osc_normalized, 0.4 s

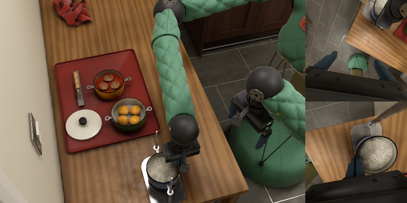R 857 133 97, 1 0 -100, 97 -24 1, 3. L 694 217 288, 0 0 -100, 0 -100 0, 110. Camera 1200 533 1153, -31 -50 -81, -86 52 0

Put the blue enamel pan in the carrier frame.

[0.000, 0.004, -0.062, 0.000, 0.000, 0.000, 1.00, 0.000, 0.000, 0.000, 0.000, 0.000, 0.000, -1.00]
